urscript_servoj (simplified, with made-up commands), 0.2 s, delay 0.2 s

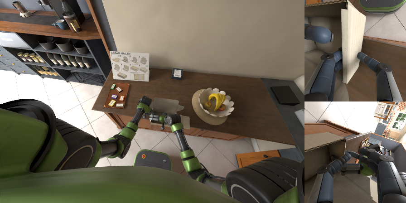R joints -25 -9 101 12 -66 -73, 422 73 106, 14 87 -48, -31 49 81, 20, tips 0 -19 145, 12 18 146, -12 18 146. L joints -13 4 85 -12 -92 -76, 479 86 31, 1 -47 -88, -2 88 -47, 6, tips 0 13 143, 12 -10 145, -12 -10 145. Torso joints 764. Base. Camera 99 12 924, 50 9 -86, 18 -98 0
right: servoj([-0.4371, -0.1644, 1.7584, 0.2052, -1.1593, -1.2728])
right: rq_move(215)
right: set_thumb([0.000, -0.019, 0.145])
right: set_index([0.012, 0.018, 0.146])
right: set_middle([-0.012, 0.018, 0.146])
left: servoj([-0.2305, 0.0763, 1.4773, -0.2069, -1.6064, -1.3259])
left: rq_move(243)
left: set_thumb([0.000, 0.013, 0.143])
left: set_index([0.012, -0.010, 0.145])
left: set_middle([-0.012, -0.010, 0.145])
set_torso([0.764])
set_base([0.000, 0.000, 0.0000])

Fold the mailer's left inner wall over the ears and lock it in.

right: servoj([-0.4634, -0.1460, 1.6805, 0.2061, -1.0962, -1.2603])
right: set_index([0.012, 0.018, 0.147])
left: servoj([-0.2285, 0.0774, 1.4730, -0.2038, -1.6024, -1.3269])
left: rq_move(255)
left: set_thumb([0.000, 0.007, 0.141])
left: set_index([0.012, -0.002, 0.141])
left: set_middle([-0.012, -0.003, 0.142])
set_base([0.000, 0.000, -0.0001])
